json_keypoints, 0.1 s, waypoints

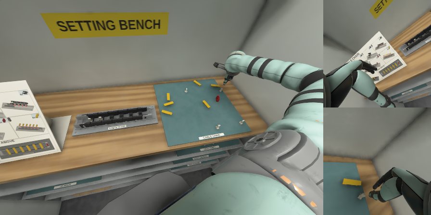R 411 -670 81, 0 0 -100, 24 -97 0, 1, tips 13 29 105, 13 49 105, 6 36 62. L 322 339 265, -1 0 -100, -100 -1 1, 81, tips 13 10 103, 18 -89 104, 3 -90 105. Base. Head -29 47. Camera 106 -39 540, 53 -33 -78, -48 -87 4
{"right": {"points": [411.5, -669.6, 200.7, 408.8, -659.6, 80.7, 413.8, -679.8, 80.7], "thumb": [12.7, 29.3, 104.9], "index": [13.4, 48.8, 105.1], "middle": [5.5, 36.5, 62.4]}, "left": {"points": [323.1, 338.7, 384.8, 272.0, 338.8, 265.2, 372.6, 339.8, 264.5], "thumb": [12.7, 10.3, 103.3], "index": [17.8, -89.0, 104.3], "middle": [3.5, -89.5, 105.2]}, "base": [0.0, 0.0, 0.000], "head": [-0.506, 0.821]}

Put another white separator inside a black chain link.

{"right": {"points": [412.0, -669.7, 200.1, 409.2, -659.6, 80.1, 414.3, -680.0, 80.1], "thumb": [12.8, 29.2, 104.9], "index": [13.3, 48.9, 105.0], "middle": [5.5, 36.0, 61.1]}, "left": {"points": [323.1, 339.7, 384.5, 272.5, 339.5, 264.7, 373.1, 339.5, 264.4]}, "head": [-0.496, 0.822]}
